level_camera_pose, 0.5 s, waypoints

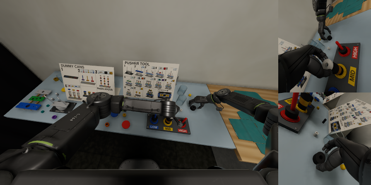R 425 618 375, 0 100 0, -89 0 46, 45, tips 12 9 105, 20 67 105, 5 67 106, -8 34 56, -18 32 50. L 202 534 261, 0 100 0, -74 0 -68, 31, tips 13 -16 104, 20 -59 105, 5 -60 105, -8 -35 47, -18 -35 43. Base. Head 0 50. Camera 653, 0 77 64, 100 0 0
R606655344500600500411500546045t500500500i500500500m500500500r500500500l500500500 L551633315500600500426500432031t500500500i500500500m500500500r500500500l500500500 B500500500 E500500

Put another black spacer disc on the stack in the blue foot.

R606658343500600500411500546019t500507500i500490500m500489500r500500499 L550639315500600500426500432016t501485497i499507498m500506498
